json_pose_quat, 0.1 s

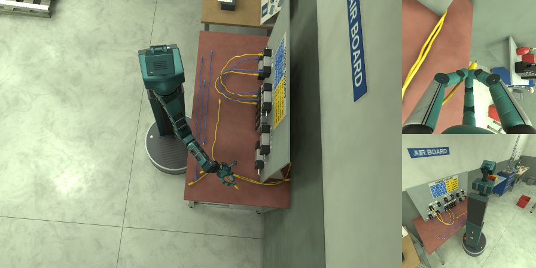R 556 296 119, 68 44 -59, 72 -57 41, 0, tips 0 -10 154, 5 3 152, -9 5 154. Base. Camera 805 -21 2122, -29 9 -95, 22 98 3
{"arm": {"position": [0.556, 0.296, 0.119], "rotation": [0.010, -0.759, -0.466, -0.455], "gripper": 0.000, "thumb": [0.000, -0.010, 0.154], "index": [0.005, 0.003, 0.152], "middle": [-0.009, 0.005, 0.154]}, "base": [0.000, 0.000, 0.000]}

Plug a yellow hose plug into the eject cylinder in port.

{"arm": {"position": [0.537, 0.315, 0.119], "rotation": [0.045, -0.724, -0.518, -0.454], "thumb": [0.000, -0.001, 0.150], "index": [-0.002, -0.001, 0.148], "middle": [0.001, -0.001, 0.148]}}
